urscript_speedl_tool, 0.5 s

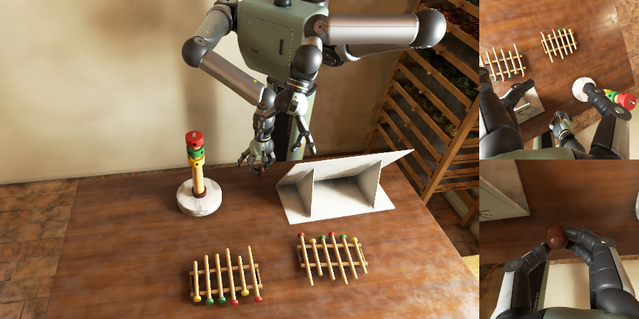R 100 957 988, 0 100 0, -99 0 -15, 16, tips 0 -19 144, 23 17 146, 0 15 146, -23 84 142. L 120 633 761, -29 87 -40, -94 -19 27, 81, tips 0 51 145, 23 -102 129, 0 -48 146, -23 -103 129. Base. Camera 1036, 1 68 73, 100 -2 0

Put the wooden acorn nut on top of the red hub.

speedl(in_tool([-0.007, 0.010, -0.022, 0.00, 0.00, -0.02]), a=5) # right
rq_move(251) # right
set_thumb([0.000, 0.000, 0.000]) # right
set_index([0.000, 0.000, 0.000]) # right
set_middle([0.000, 0.000, 0.000]) # right
set_ring([0.000, -0.005, 0.002]) # right
speedl(in_tool([0.000, 0.000, 0.000, 0.00, 0.00, 0.00]), a=5) # left
rq_move(90) # left
set_thumb([0.000, 0.000, 0.000]) # left
set_index([0.000, 0.000, 0.000]) # left
set_middle([0.000, 0.000, 0.000]) # left
set_ring([0.000, 0.000, 0.000]) # left
set_base([0.000, 0.000, 0.000])
